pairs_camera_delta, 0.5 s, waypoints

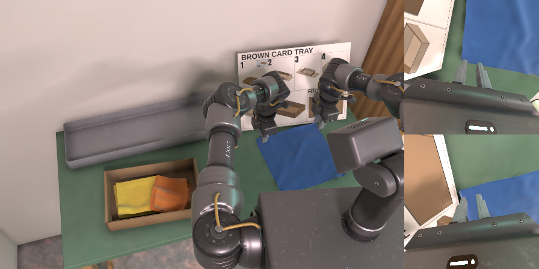R 440 -44 1472, 1 58 81, 26 78 -57, 22. L 223 6 1439, 5 58 81, 27 77 -57, 22. Base. Camera 1203, -2 -61 -79

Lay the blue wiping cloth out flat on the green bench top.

R: position x=+29 y=+61 z=-71 rotation rx=-1.9 ry=+0.3 rz=-0.1 | L: position x=+29 y=+67 z=-74 rotation rx=-1.3 ry=-0.7 rz=+0.5
